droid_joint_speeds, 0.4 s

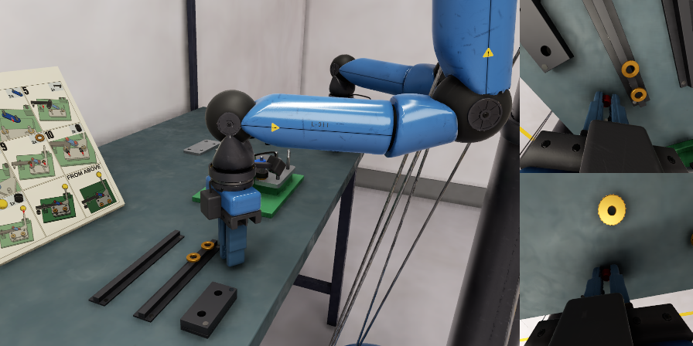R joints 28 -16 108 0 -92 -28, 304 -335 14, 0 0 -100, 0 -100 0, 15. L joints 22 -18 110 0 -92 33, 302 304 16, 0 -1 -100, 82 -58 0, 14. Torso joints 819. Base. Camera 36 795 379, 38 -85 -37, -91 -42 3

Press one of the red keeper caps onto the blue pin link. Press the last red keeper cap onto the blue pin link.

[0.00, 0.00, 0.00, 0.00, 0.00, 0.00, 1.00, 0.00, 0.00, 0.03, 0.00, -0.03, 0.00, 1.00, 0.000, 0.000, 0.000, 0.000]
